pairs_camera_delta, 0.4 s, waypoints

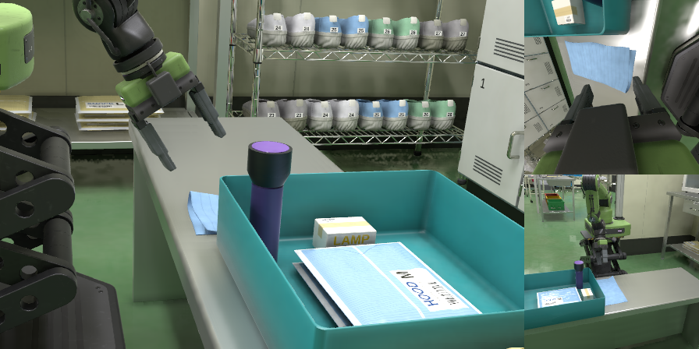R -98 -42 967, 46 80 38, -80 56 -22, 74. Camera 400, 7 -94 -33

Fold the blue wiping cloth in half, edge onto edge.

position x=+17 y=-65 z=+22 rotation rx=+0.8 ry=-0.9 rz=+11.9 grip=+16
